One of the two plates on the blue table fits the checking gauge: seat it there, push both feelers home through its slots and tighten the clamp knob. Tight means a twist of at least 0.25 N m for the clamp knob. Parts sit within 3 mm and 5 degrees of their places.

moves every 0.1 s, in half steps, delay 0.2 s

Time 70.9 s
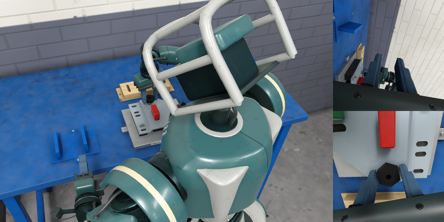C544 R489708481500600499409500459039e562664488 L442687393474498597501400498024e425652282

R500500502502582500500
R500500502502552500500
R500500502500526500500
hold
hold
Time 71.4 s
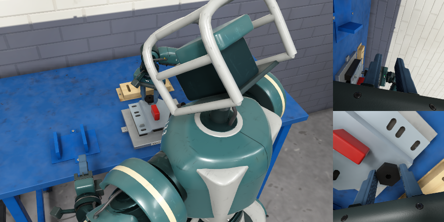C544 R489708482500600500408500538039e562667487 L442687393474498597501400498024e425652282

R500500500500518500500
R500500500500534500500
R500500500500526500500
hold
R498500500500502500500
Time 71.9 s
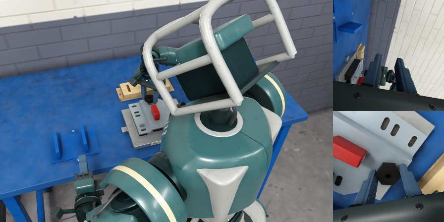C544 R489708482500600500415500552038e562667487 L442687393474498597501400498024e425652282

hold
R498500500500506500500
R498500499500526500500
R498500499500544500500e498498500
R498500499500534500500
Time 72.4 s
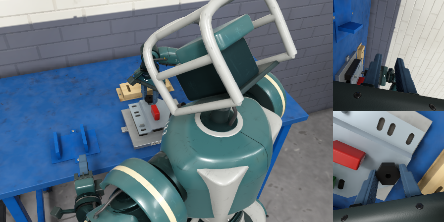C544 R489708482501600500420501560037e562667487 L442687393474498597501400498024e425652282

R498500500500516500490
hold
hold
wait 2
R498500500500504500516
hold
